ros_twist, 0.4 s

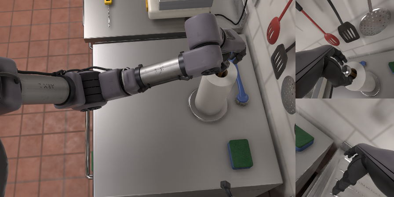R 621 45 984, 0 0 -100, 100 0 0, 96, tips 15 -12 123, 26 105 124, 5 106 125, -16 106 122, -40 102 103. L 572 438 1205, 0 -1 -100, -90 -44 0, 47, tips 15 -16 124, 23 -78 125, 5 -77 125, -11 -40 66, -27 -37 59. Camera 315 -23 1983, 3 43 -90, 100 -8 -1

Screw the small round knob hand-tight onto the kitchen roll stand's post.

right_twist: {linear: {x: 0.000, y: 0.000, z: 0.000}, angular: {x: 0.00, y: 0.00, z: 0.00}}
right_gripper: {position: 0.096}
right_thumb: {thumb_x: 0.000, thumb_y: 0.000, thumb_z: 0.000}
right_index: {index_x: 0.000, index_y: 0.000, index_z: 0.000}
right_middle: {middle_x: 0.000, middle_y: 0.000, middle_z: 0.000}
right_ring: {ring_x: 0.000, ring_y: 0.000, ring_z: 0.000}
right_little: {little_x: 0.000, little_y: 0.000, little_z: 0.000}
left_twist: {linear: {x: -0.003, y: 0.004, z: -0.002}, angular: {x: 0.00, y: 0.00, z: 2.08}}
left_gripper: {position: 0.040}
left_thumb: {thumb_x: 0.000, thumb_y: -0.014, thumb_z: 0.000}
left_index: {index_x: 0.000, index_y: 0.012, index_z: 0.000}
left_middle: {middle_x: 0.000, middle_y: 0.013, middle_z: 0.000}
left_ring: {ring_x: 0.000, ring_y: 0.000, ring_z: 0.000}
left_little: {little_x: 0.000, little_y: 0.000, little_z: 0.000}
